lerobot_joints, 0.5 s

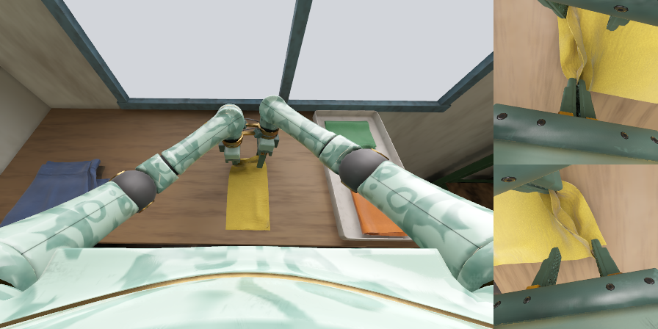R joints 53 5 -58 54 92 -109 -15, 477 -48 820, -24 14 -96, 97 0 -24, 49. L joints 44 5 -53 72 73 -116 -5, 468 44 826, -1 -1 -100, -100 0 1, 2. Torso joints 388. Base. Head 0 60. Camera 116 0 1408, 50 0 -87, 0 -100 0
{"right_j1.pos": 53.0, "right_j2.pos": 4.7, "right_j3.pos": -57.5, "right_j4.pos": 53.9, "right_j5.pos": 91.5, "right_j6.pos": -108.9, "right_j7.pos": -15.4, "right_grip.pos": 44, "left_j1.pos": 43.9, "left_j2.pos": 5.2, "left_j3.pos": -52.7, "left_j4.pos": 72.4, "left_j5.pos": 72.7, "left_j6.pos": -115.8, "left_j7.pos": -4.6, "left_grip.pos": 2, "t1.pos": 388.4, "forward.pos": 0.0, "left.pos": 0.0, "turn_left.pos": 0.0, "pan.pos": 0.1, "tilt.pos": 60.0}

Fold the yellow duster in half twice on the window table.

{"right_j1.pos": 53.8, "right_j2.pos": 5.6, "right_j3.pos": -60.5, "right_j4.pos": 58.3, "right_j5.pos": 84.3, "right_j6.pos": -107.2, "right_j7.pos": -12.7, "right_grip.pos": 44, "left_j1.pos": 46.8, "left_j2.pos": 1.5, "left_j3.pos": -52.7, "left_j4.pos": 59.5, "left_j5.pos": 70.2, "left_j6.pos": -108.6, "left_j7.pos": -13.1, "left_grip.pos": 5, "t1.pos": 388.4, "forward.pos": 0.0, "left.pos": 0.1, "turn_left.pos": 0.0, "pan.pos": 0.1, "tilt.pos": 60.0}
